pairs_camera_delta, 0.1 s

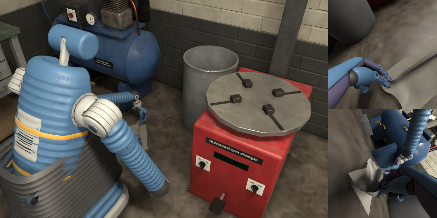R -179 262 2137, 35 29 89, -27 -88 39, 0, tips 8 40 143, 23 39 141, 6 50 147, -9 36 57. L -195 103 2325, -28 85 45, -94 -16 -29, 0, tips 15 -38 143, 26 -46 144, 7 -43 143, -9 -36 57. Camera 1584, -1 -78 -62

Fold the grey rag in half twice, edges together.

R: position x=+7 y=+4 z=+5 rotation rx=+1.0 ry=-1.1 rz=+1.3 grip=+1 thumb thumb_x=+10 thumb_y=+40 thumb_z=-11 index index_x=-6 index_y=-16 index_z=-10 middle middle_x=-2 middle_y=-28 middle_z=-18 ring ring_x=+0 ring_y=-1 ring_z=+0 | L: position x=+8 y=+6 z=+6 rotation rx=-0.2 ry=-0.4 rz=+0.6 thumb thumb_x=+4 thumb_y=-43 thumb_z=-12 index index_x=-10 index_y=+23 index_z=-13 middle middle_x=-3 middle_y=+20 middle_z=-14 ring ring_x=+0 ring_y=+0 ring_z=+0
